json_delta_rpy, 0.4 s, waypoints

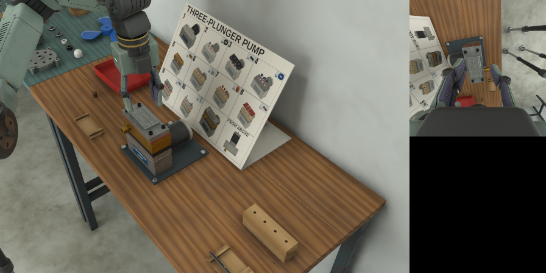R 552 -91 230, 1 0 -100, -99 10 -1, 54. Base. Camera 246 -791 826, 41 60 -69, 82 -57 -1

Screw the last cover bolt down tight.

{"arm": {"position": {"x": -30.3, "y": 25.3, "z": 30.9}, "rotation": {"roll": 0.4, "pitch": 0.3, "yaw": 9.7}, "grip": 0.50}}
